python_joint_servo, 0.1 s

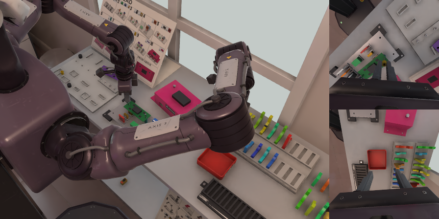R joints 127 44 -136 92 -70 25 -145, 524 -311 203, 0 1 -100, 99 13 0, 60. L joints 96 28 -111 104 -71 1 121, 438 93 85, 0 0 -100, 70 71 0, 11. Torso joints 819. Base. Camera -73 -594 1038, 46 44 -77, 69 -73 0
right.servo_j([2.211, 0.772, -2.376, 1.614, -1.217, 0.428, -2.537])
right.gripper.move(0.060)
left.servo_j([1.681, 0.485, -1.938, 1.818, -1.243, 0.017, 2.114])
left.gripper.move(0.011)
torso.move(0.819)
base.move(0.000, 0.000, 0.000)

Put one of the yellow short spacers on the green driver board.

left.servo_j([1.674, 0.483, -1.942, 1.814, -1.238, 0.009, 2.112])
left.gripper.move(0.000)
